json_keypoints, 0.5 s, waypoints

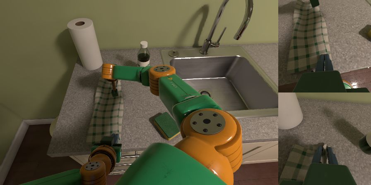R 528 -378 928, 46 -48 -74, -73 -68 -1, 16. L 300 -151 927, 42 -53 -74, -78 -62 0, 2. Camera 102 -59 1443, 41 -47 -78, -75 -66 0
{"right": {"points": [473.2, -319.8, 1016.9, 541.5, -365.6, 927.7, 515.4, -390.1, 927.5]}, "left": {"points": [249.9, -87.2, 1015.4, 291.8, -157.5, 927.0, 308.9, -143.9, 926.9]}}

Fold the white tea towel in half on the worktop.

{"right": {"points": [473.8, -319.3, 1016.3, 540.6, -366.3, 927.0, 517.4, -388.1, 926.8]}, "left": {"points": [250.3, -87.3, 1013.0, 290.1, -158.2, 923.8, 310.5, -142.0, 923.8]}}
